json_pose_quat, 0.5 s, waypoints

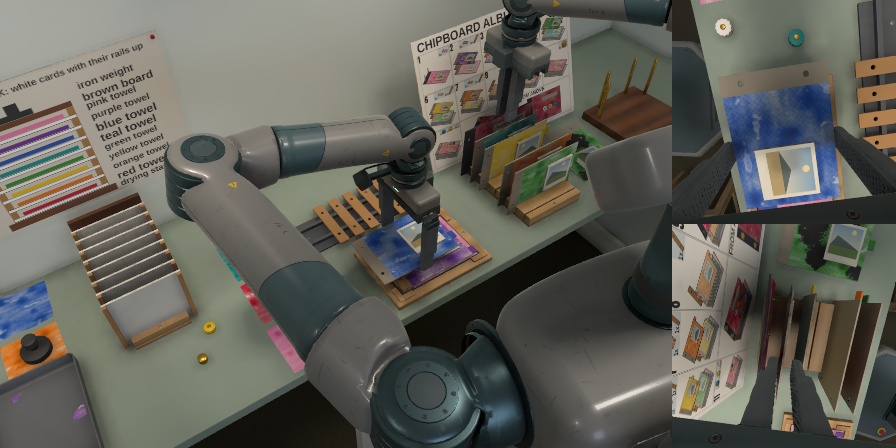R 691 -242 173, 0 0 -100, -98 -19 0, 16. L 524 54 76, 0 0 -100, 98 19 0, 119. Camera -182 380 966, 66 -18 -73, -33 -94 -7
{"right": {"position": [0.691, -0.242, 0.173], "rotation": [0.001, -0.772, 0.635, 0.003], "gripper": 0.016}, "left": {"position": [0.524, 0.054, 0.076], "rotation": [0.000, 0.637, 0.771, -0.001], "gripper": 0.119}}

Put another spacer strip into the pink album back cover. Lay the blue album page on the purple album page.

{"right": {"position": [0.692, -0.243, 0.173]}, "left": {"position": [0.524, 0.054, 0.041], "rotation": [-0.001, 0.637, 0.771, 0.000], "gripper": 0.113}}
